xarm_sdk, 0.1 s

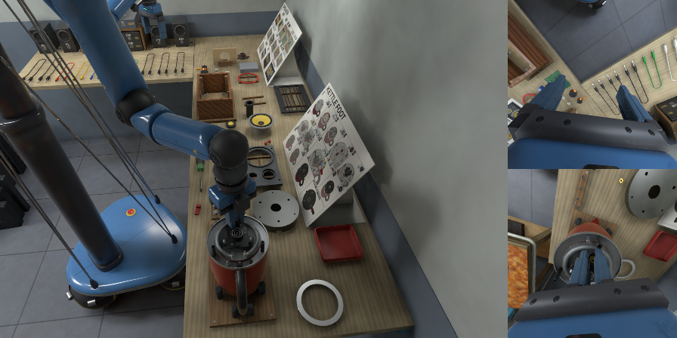R 126 -672 218, 0 0 -100, 99 -14 0, 13. L 520 309 271, 0 0 -100, -16 99 0, 94. Base. Camera -157 -1033 841, 49 51 -70, 72 -69 0
right.set_servo_cartesian([125.8, -671.6, 217.7, 179.8, 0.1, 82.1])
right.set_gripper_position(121)
left.set_servo_cartesian([520.3, 309.0, 270.7, -180.0, 0.0, -170.8])
left.set_gripper_position(850)
base.move(0.0, 0.0, 0.0)

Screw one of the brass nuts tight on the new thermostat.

right.set_servo_cartesian([126.6, -672.3, 217.3, 179.8, 0.1, 67.6])
left.set_servo_cartesian([520.3, 308.8, 270.7, -180.0, -0.1, -170.8])
base.move(0.0, -0.1, 0.0)
